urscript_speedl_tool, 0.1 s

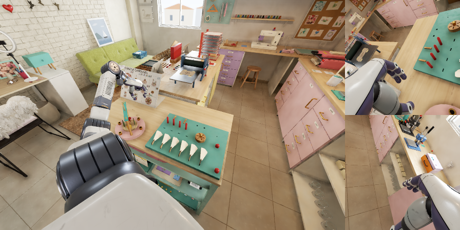R 446 296 104, 0 100 0, 93 0 38, 96, tips 15 -12 123, 21 106 124, 4 106 125, -13 107 122, -28 104 102. L -209 444 667, 3 100 4, -88 4 -47, 48, tips 15 -15 124, 24 -78 125, 6 -78 125, -10 -40 66, -22 -39 60. Head 51 42. Camera 718, 0 67 74, 100 0 0

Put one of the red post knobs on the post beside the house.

speedl(in_tool([0.000, 0.000, 0.000, 0.00, 0.00, 0.00]), a=5) # right
rq_move(0) # right
set_thumb([0.000, 0.000, 0.000]) # right
set_index([0.000, 0.000, 0.000]) # right
set_middle([0.000, 0.000, 0.000]) # right
set_ring([0.000, 0.000, 0.000]) # right
set_little([0.000, 0.000, 0.000]) # right
speedl(in_tool([0.213, -0.183, 0.041, -0.05, 0.00, -0.42]), a=5) # left
rq_move(127) # left
set_thumb([0.000, 0.000, 0.000]) # left
set_index([0.000, 0.000, 0.000]) # left
set_middle([0.000, 0.000, 0.000]) # left
set_ring([0.000, 0.000, 0.000]) # left
set_little([0.000, 0.000, 0.000]) # left
set_head([0.00, 0.00])
